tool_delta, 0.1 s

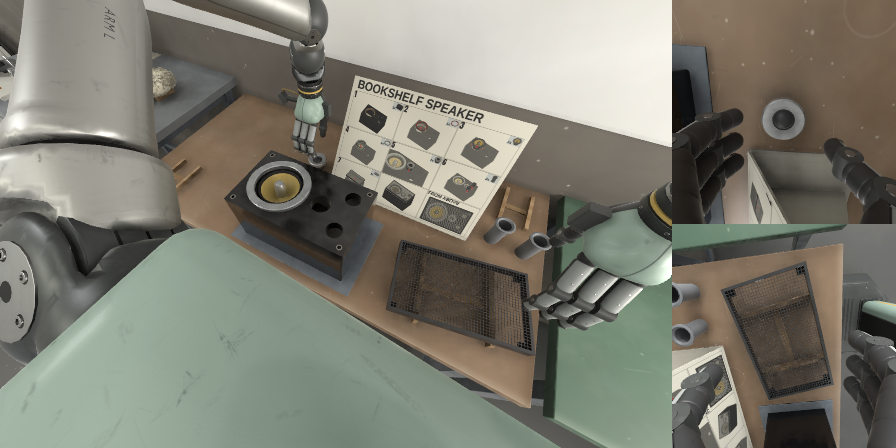R 325 344 126, 0 100 0, -51 0 -86, 111, tips 0 -65 145, 23 64 147, 0 64 147, -23 63 147. L -63 484 585, 0 100 0, 47 0 88, 72, tips 0 45 145, 23 -44 147, 0 -44 146, -23 -44 147. Base. Camera 587, 0 85 52, 100 0 0

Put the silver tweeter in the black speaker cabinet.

R500500500500500500499t500500500i500500500m500500500r500501500 L499500505500500500501t500501500i500499500m500500500r500499500 B500500500
